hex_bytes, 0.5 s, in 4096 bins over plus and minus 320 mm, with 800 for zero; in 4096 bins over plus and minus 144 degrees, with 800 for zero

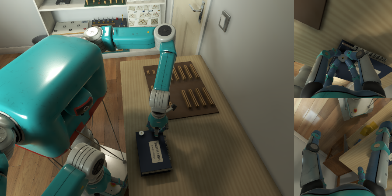R -152 649 189, -1 100 -1, 99 2 16, 126, tips 0 -72 123, 95 0 110, 0 72 123, -95 0 110. L 46 729 463, 0 100 0, 99 0 -15, 18, tips 0 14 123, 15 0 122, 0 -17 123, -17 0 123. Base. Camera 1549, 0 74 67, 100 0 0

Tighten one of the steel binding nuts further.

8008008038008008000008008008008008008008008008008008008007FF80180580280087FF948008038038058008078007FC8047FA800801800800800
